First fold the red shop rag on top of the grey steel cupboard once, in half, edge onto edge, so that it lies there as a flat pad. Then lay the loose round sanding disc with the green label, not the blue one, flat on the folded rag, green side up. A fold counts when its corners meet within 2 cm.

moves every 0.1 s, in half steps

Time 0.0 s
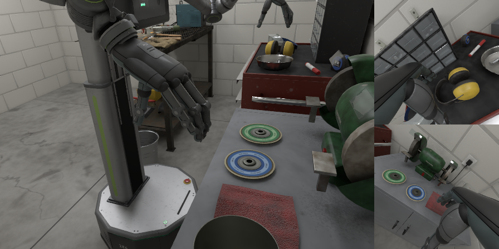C527 R485559358500600500594500465114t518487647i525624648m505625649r485625645l467623622e385465359 L602544583500600500406500535114t518513647i525376648m505376649r485375645l467377622e533530654

R496496502 L498498501
Rm500498500
Ri497500500m500477498r500488501l500497501
Ri495500500m500448482r500451492l502474508
Ri494500499m502436454r502430465l507437495
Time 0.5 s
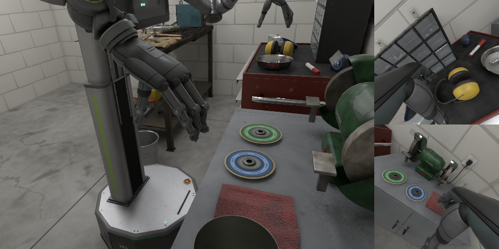C527 R485559358500600500594500466105t518487647i522624648m504597645r485605645l467615626e385465359 L602544583500600500406500534114t518513647i525376648m505376649r485375645l467377622e533530654

Rm503455450r503442437l509429462
Ri498502499m502481465r503474445l506455446
Rl501488458
Rm500499492l500500484
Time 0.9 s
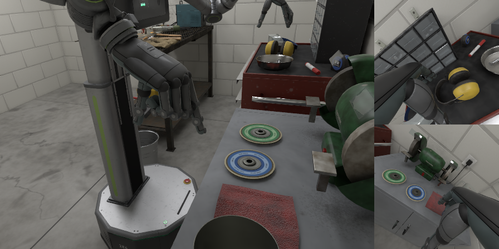C527 R485559358500600500594500465081t518487647i518621649m507552594r488548580l475545578e385465359 L602544583500600500406500534114t518513647i525376648m505376649r485375645l467377622e534530654

Ri499500500m500500494r500500498l500501493
R501500493496500500500t500503501i500496500l501501496
R510506488492500502500t500507501i500493500
R517512485489500505500t500510501i500491500
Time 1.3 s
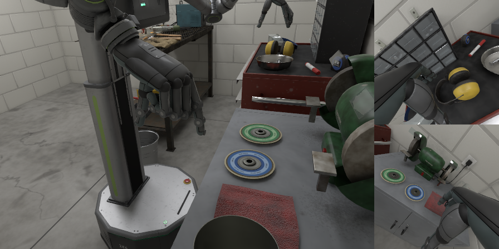C527 R486559357499600498594500465076t518490648i518616649m507552588r488548579l475546571e383471359 L602544583500600500406500535114t518513647i525376648m505376649r485375645l467377622e534530654

R522518482487500506500t500511500i500490500
R530524476484500508500t500510500i500490500
R539528471479500508500t500510500i500489500
R545530469479500511500t500510500i500490500
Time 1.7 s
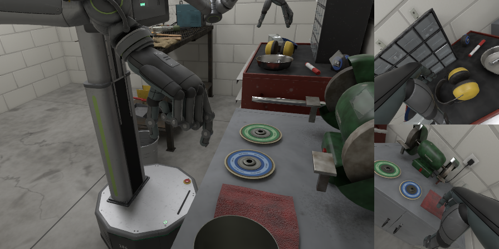C527 R491563352495599489594501465055t518504648i518603649m507552588r488548578l475546571e384500360 L602544583500600500406500535114t518513647i525376648m505376649r485375645l467377622e534530654

R548536467477498512500t500511500i500489500
R552544465474500511500t500511500i500489500
R554552469478500509500t500510500i500489500
R551556472t500510500i500489500
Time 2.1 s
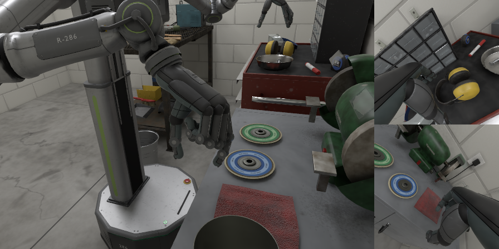C527 R500571345489596476594503466035t518517648i518589649m507552588r488548578l475546571e397529365 L602544583500600500406500534114t518513647i525376648m505376649r485375645l467377622e534530654

R543554479t500510500i500489500
R532546484t500510500i500495500
R520530490t500506500
R509514496497500499500t501508498i501489497m500500499r500500499l500500499
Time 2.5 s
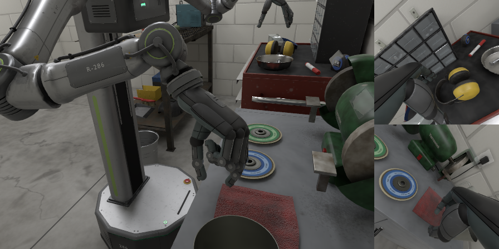C527 R507579342487596474594503466019t518529648i518581649m507551588r488548578l475546571e406542371 L602544583500600500406500534114t518513647i525376648m505376649r485375645l467377622e533530654

Rt500501500i500498500m500500501r500500501l501500500
Rt499502500i499500500m500500501r500500501l501500500
Rt500508499i500495499m500500499r500500499l500500499
Rt502521494i503480493m500500496r500500496l500500497
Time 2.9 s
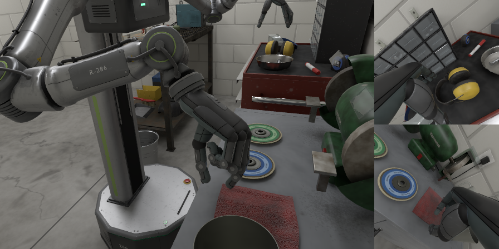C527 R508580342487595473594503466012t518533648i518576649m507551588r488548579l475546571e406543371 L602544583500600500406500534114t518513647i525376648m505376649r485375645l467377622e533530654

Rt500499500i500501500m500501500r500501500l500500501
Rt499492502i498510503r500500502l500500501
R496496500m500500503l500500502
Ri499505501
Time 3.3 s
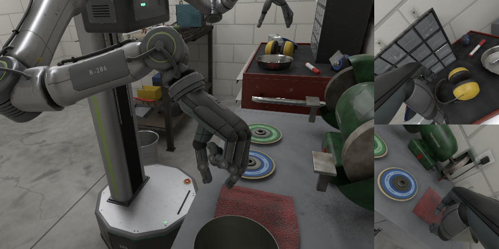C527 R508580342487595473594503466013t518534648i518577649m507552588r488548579l474546571e406543371 L602544583500600500406500534114t518513647i525376648m505376649r485375645l467377622e533530654

hold
hold
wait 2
R501508493
R502518486500498500500
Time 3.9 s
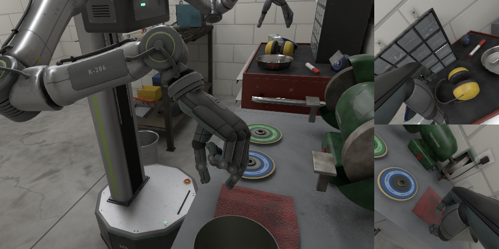C527 R507580342487595473594503466014t518532648i518578649m507552589r488548579l474546571e406543371 L602544583500600500406500535114t518513647i525376648m505376649r485375645l467377622e533530654

R504524480
R505522482500496500500
hold
R500504496
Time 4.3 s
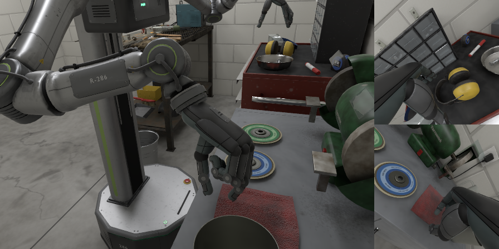C527 R508584338487596473594503467014t518532648i518578649m507552589r488548579l474546571e407544372 L602544583500600500406500534114t518513647i525376648m505376649r485375645l467377622e533530654

hold
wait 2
R496504502500502500500
R496508504500504500500
R496510504
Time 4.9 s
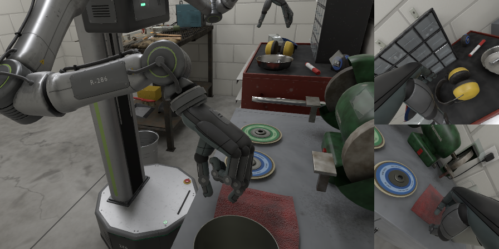C527 R508585338487595473594503466014t518532648i518578649m507552589r488548579l474546571e407545373 L602544583500600500406500534114t518513647i525376648m505376649r485375645l467377622e533530654

R496506504499502498500
R496504502
R496504502
hold
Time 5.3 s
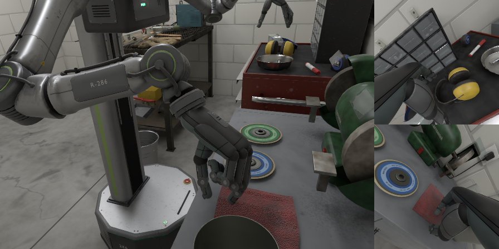C527 R508587338488595473594502466014t518532648i518578649m507552589r488548579l474546571e406546374 L602544583500600500406500534114t518513647i525376648m505376649r485375645l467377622e533530654

R498498501
hold
R498498501
hold
R498500501
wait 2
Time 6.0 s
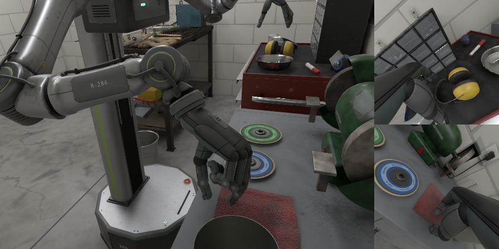C527 R508587338488595473594503466014t518532648i518578649m507552589r488548579l474546571e406546374 L602544583500600500406500534114t518513647i525376648m505376649r485375645l467377622e533530654

hold
hold
R498500501
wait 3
R498500501
hold
hold
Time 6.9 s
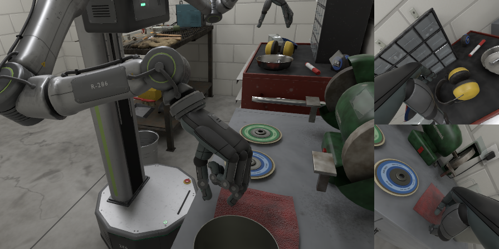C527 R508587338488595473594503466014t518532648i518578649m507552589r488548579l474546571e406547374 L602544583500600500406500534114t518513647i525376648m505376649r485375645l467377622e533530654

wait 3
R498500501
hold
hold
R498500501
hold
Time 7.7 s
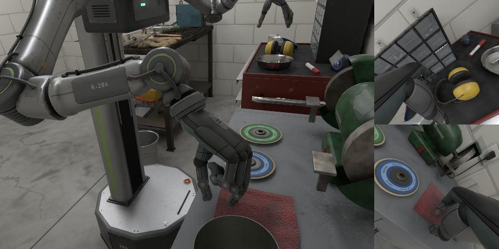C527 R508588338488595473594502466014t518532648i518578649m507552589r488548579l474546571e406547374 L602544583500600500406500534114t518513647i525376648m505376649r485375645l467377622e533530654

hold
hold
hold
R498500501
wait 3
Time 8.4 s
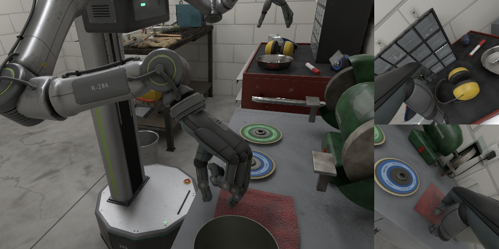C527 R508588338488595473594503466014t518532648i518578649m507552589r488548579l474546571e406547374 L602544583500600500406500534114t518513647i525376648m505376649r485375645l467377622e533530654

R498500501
hold
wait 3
R498500501
hold
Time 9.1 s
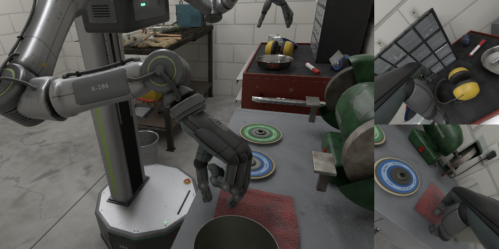C527 R508589338488595473594503466014t518532648i518578649m507552589r488548579l474546571e407547375 L602544583500600500406500534114t518513647i525376648m505376649r485375645l467377622e533530654

hold
hold
R498500501
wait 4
R498502501
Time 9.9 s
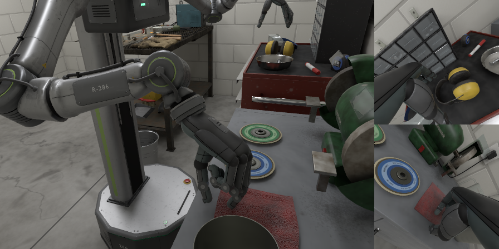C527 R508589338488595473594503466014t518532648i518578649m507552589r488548579l474546571e407548375 L602544583500600500406500534114t518513647i525376648m505376649r485375645l467377622e533530654

R498504501
R498504501
R498502501
hold
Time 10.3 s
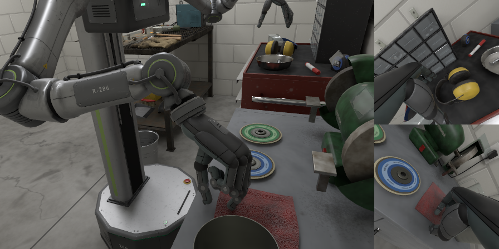C527 R508590338488595473594503466014t518532648i518578649m507552589r488548579l474546571e407548375 L602544583500600500406500534114t518513647i525376648m505376649r485375645l467377622e533530654

hold
R498500501
hold
hold
R498500501
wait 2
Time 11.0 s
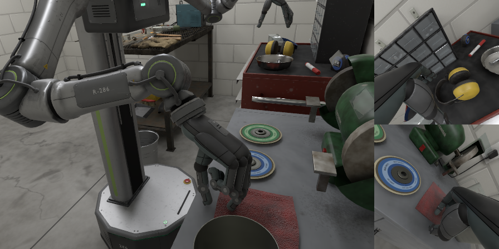C527 R508590338488595473594502466014t518532648i518578649m507552589r488548579l474546571e407549376 L602544583500600500406500534114t518513647i525376648m505376649r485375645l467377622e533530654

hold
R496500502
R496502502
R498504501i499501500
R498504501
hold
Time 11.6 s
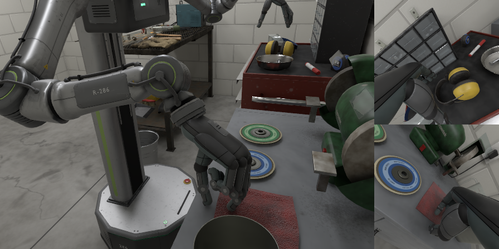C527 R508591338488595473594502466015t518532648i518578649m507552589r488548579l474546571e407549376 L602544583500600500406500534114t518513647i525376648m505376649r485375645l467377622e533530654

hold
hold
Ri500502501 L498498501
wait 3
R485502505
R471502510501502502500
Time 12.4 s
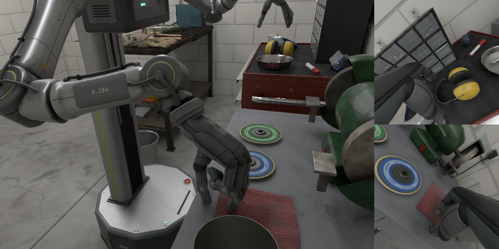C527 R507591339488595473594502466015t518532648i518580650m507552589r488548579l474546571e406549376 L602544583500600500406500535114t518513647i525376648m505376649r485375645l467377622e533530654

R456502515
R448502517
R450504516500500496500
R456506515496500487500i500499499
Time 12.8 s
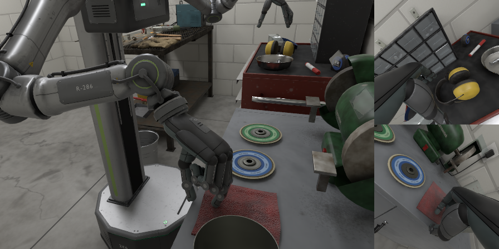C527 R500591342489595472594500465016t518532648i518580650m507552589r488548579l474546571e398546376 L602544583500600500406500534114t518513647i525376648m505376649r485375645l467377622e533530654

R463508512493500477500i500498499
R470510511489500470500
R471510510487500464500i500498500
R473510509486500462500
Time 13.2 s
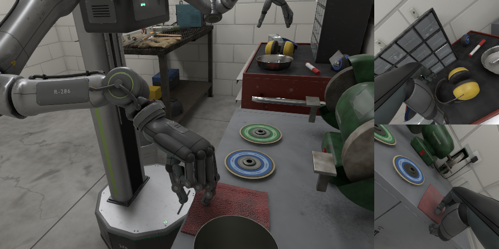C527 R495592343507594466592480465015t518532648i518579649m507552589r488548579l474546571e384544380 L602544583500600500406500534114t518513647i525376648m505376649r485375645l467377622e533530654

R474510511488500462500
R476512510488500462500
R476512510486500462500
R478512509487498464500
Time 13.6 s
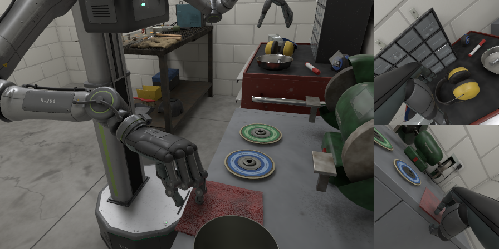C527 R493593344528587458585457468015t518532648i518579649m507552589r488548579l474546571e373546388 L602544583500600500406500535114t518513647i525376648m505376649r485375645l467377622e533530654

R484508508489498474500
Ri500498499
hold
hold
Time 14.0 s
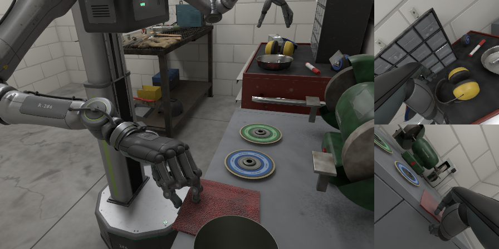C527 R492594344535582455581449470015t518532648i518578649m507552589r488548579l474546571e369548393 L602544583500600500406500535114t518513647i525376648m505376649r485375645l467377622e534530654

hold
R498498501t500502500i500499500
R498496501499500498500t500505500i500497501
R500494500
R501494497t500505500i500495500
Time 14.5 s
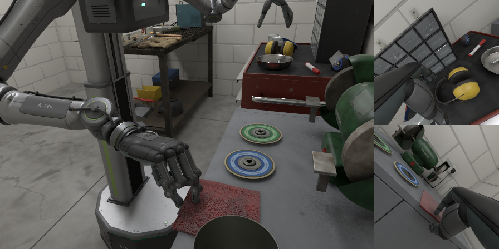C527 R492594345536582455580449470010t518536648i518577650m507552589r488548579l474546571e369548393 L602544583500600500406500535114t518513647i525376648m505376649r485375645l467377622e534530654

R503492496t500504500i501493500
R501492497t500504500i501493500
R502492499t500504500i501493500
R500494500t500504500i501493499
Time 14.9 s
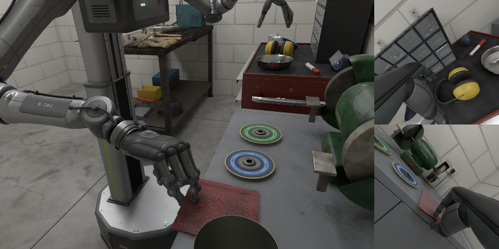C527 R492593344536582455580449470003t518541648i519571650m507552589r488548579l474546571e369548392 L602544583500600500406500534114t518513647i525376648m505376649r485375645l467377622e534530654

R500494500t500504500i501492499
Rt500504500i501493500
Rt500505500i501495500
Rt500505500i501494499
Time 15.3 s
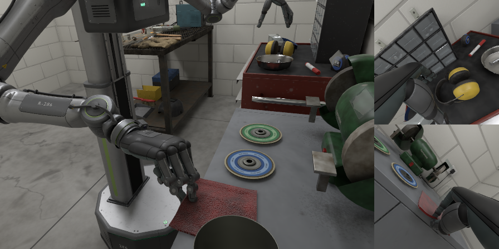C527 R493592344536582455580449470000t518544649i520564650m507552589r488548579l474546571e369547392 L602544583500600500406500534114t518513647i525376648m505376649r485375645l467377622e534530654

Rt500507499i501493498
Ri500497499
Rt501517494i503483494m500500498r500500498l500500498
Rt503531487i506469486m500500496r500500496l501500497
Rt505541479i508458477
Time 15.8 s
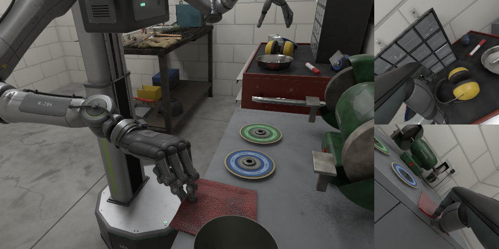C527 R493592344536582455580449470000t518546649i520564650m507552588r488548578l474546570e369547392 L602544583500600500406500534114t518513647i525376648m505376649r485375645l467377622e534530654

Rm500500496r500500496l501501497
Rt505540480m500500496r500500497l501501497
Ri508460478m500500496r500500497l501501497
R499498498501500502500m500500496r500500497l500501497
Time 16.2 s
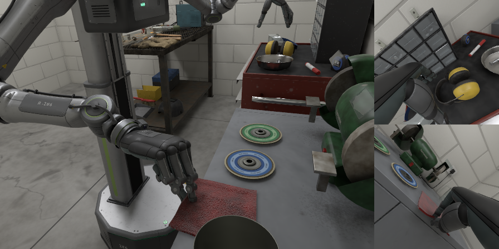C527 R493592344536582455580448470000t518547649i520563650m507552582r489548573l475547566e369547392 L602544583500600500406500534114t518513647i525376648m505376649r485375645l467377622e534530654

R507482496505504511500m500500496r500501497l500500497
R518464491509506522500m500500496r500501497l500500497
R529454490514506533500m500500497r500501497l500501497
R536452487515504539500m500501497
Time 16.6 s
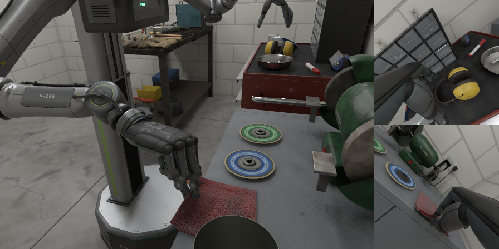C527 R495588343526587458584459466000t518547649i520563650m507552577r489549569l475548562e374543385 L602544583500600500406500534114t518513647i525376648m505376649r485375645l467377622e534530654

R540460487517502543500r499501498
R543468483518500545500m500502499r499502499l500501499
R547478481518500545500
R550484480518500545500r500502499
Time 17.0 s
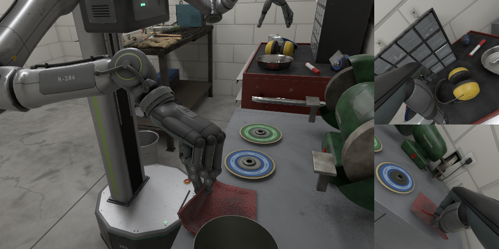C527 R501583340501595467591486462000t518547649i520563650m507554575r488550567l474550560e391540374 L602544583500600500406500535114t518513647i525376648m505376649r485375645l467377622e534530654

R555494480519500542500
R559504480519500542500
R561516479516498537500
R561524479513498531500
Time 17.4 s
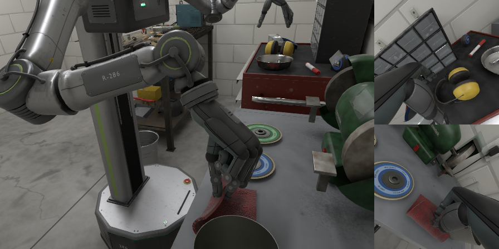C527 R511584336477595478592514462000t518547649i520563650m507554575r488551567l474550560e417545372 L602544583500600500406500534114t518513647i525376648m505376649r485375645l467377622e533530654

R552528483510500524500
R541526488505500515500
R523516493502500508500
R509506496
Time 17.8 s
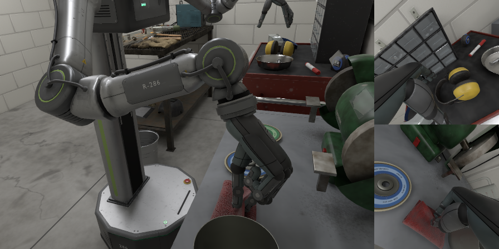C527 R518588334466592483589527464000t518547649i520563650m507554575r488551567l474550560e434549374 L602544583500600500406500534114t518513647i525376648m505376649r485375645l467377622e533530654

R501500497498500501500
hold
hold
hold
hold
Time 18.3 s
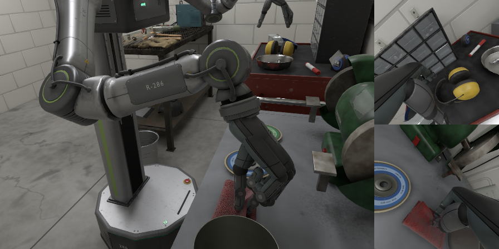C527 R519589333465592483589527464000t518547649i520563650m507554575r488551567l474550560e435549375 L602544583500600500406500534114t518513647i525376648m505376649r485375645l467377622e533530654

hold
R496498502t504537482i507463480m500499500l500500501
Rt503521490i504479490m500498505r500500503l501499504
Rt501501498i500502499m500498509r500496506l501497509
Rt500492500i499511500m500500507r500497510l501498506
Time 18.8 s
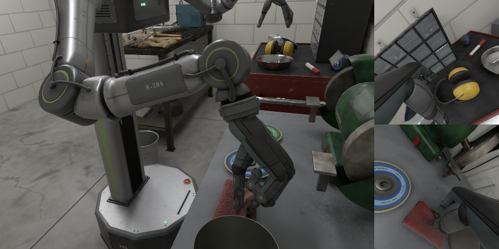C527 R519589333465592483589527464000t518546648i519564650m507552580r488550570l474548564e435549375 L602544583500600500406500535114t518513647i525376648m505376649r485375645l467377622e533530654

Rt500491500i499511499m500500504l500499503
Rt500491501i499509500m500500503r500500505l500500502
Rt500497500i499503500m500500503
Rm500500503l500500502
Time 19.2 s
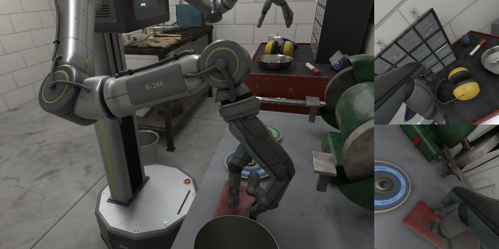C527 R519589333465592483589527464008t518537648i519574649m508552585r488548578l474547569e435549375 L602544583500600500406500535114t518513647i525376648m505376649r485375645l467377622e533530654

R499490503498500496500t500501500i500499500m500500502r500500501l501500502
R500470504494500487500m500500502
R502452517489500479500i500499500
R505440542488500470500
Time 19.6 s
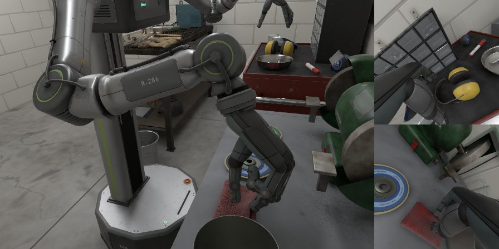C527 R519585334471593480591520463007t518538648i518574649m508552588r488548579l475547571e431548374 L602544583500600500406500535114t518513647i525376648m505376649r485375645l467377622e533530654

R511446571492500470500
R518460594499500476500
R523476609505500482500
R527490618510500488500
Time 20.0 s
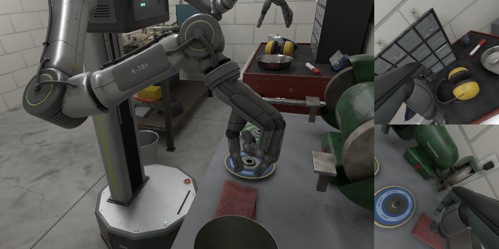C527 R523577348486596477593504462007t518538648i518573649m508552588r488548579l475547571e426552376 L602544583500600500406500534114t518513647i525376648m505376649r485375645l467377622e533530654

R528494620513498491500
R529496622515498490500
R528496620515498490500 L496498502
R526498621516498492500
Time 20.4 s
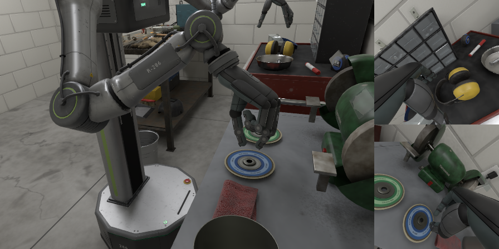C527 R528577367492598483593502463007t518538648i518573649m508552588r488548579l475547571e433562387 L602544583500600500406500535114t518513647i525376648m505376649r485375645l467377622e533530654

R528498620514498493500
R528498620514498493500
R526498616514498493500
R524496607514498493500
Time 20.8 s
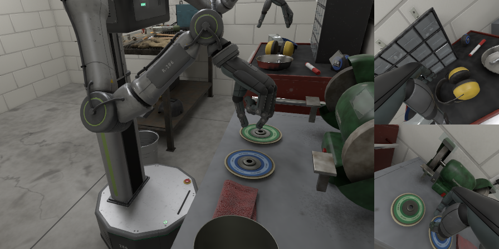C527 R534576392498600493593500464007t518538648i518573649m508552588r488548579l475547571e442572403 L602544583500600500406500534114t518513647i525376648m505376649r485375645l467377622e533530654

R519496593512500492500
R516498572508500494500
R510498551507500496500
R504500527
